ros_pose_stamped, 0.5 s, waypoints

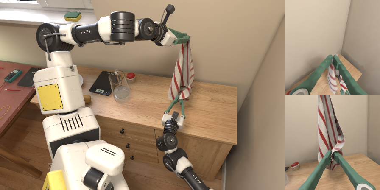R 628 294 226, 74 67 2, 67 -74 1, 2. L 694 368 525, 83 10 -54, 2 -99 -16, 2. Camera 238 -212 1038, 23 60 -77, 87 -47 -11
right_pose: {position: {x: 0.6279, y: 0.2936, z: 0.2262}, orientation: {x: -0.652, y: -0.253, z: -0.668, w: 0.255}}
right_gripper: {position: 0.0015}
left_pose: {position: {x: 0.6941, y: 0.3684, z: 0.5249}, orientation: {x: -0.878, y: 0.028, z: -0.472, w: 0.075}}
left_gripper: {position: 0.0019}

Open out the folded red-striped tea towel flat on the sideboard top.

right_pose: {position: {x: 0.6614, y: 0.2358, z: 0.3010}, orientation: {x: -0.692, y: -0.318, z: -0.589, w: 0.272}}
right_gripper: {position: 0.0000}
left_pose: {position: {x: 0.7555, y: 0.3906, z: 0.5166}, orientation: {x: -0.814, y: 0.292, z: -0.456, w: 0.209}}
left_gripper: {position: 0.0007}
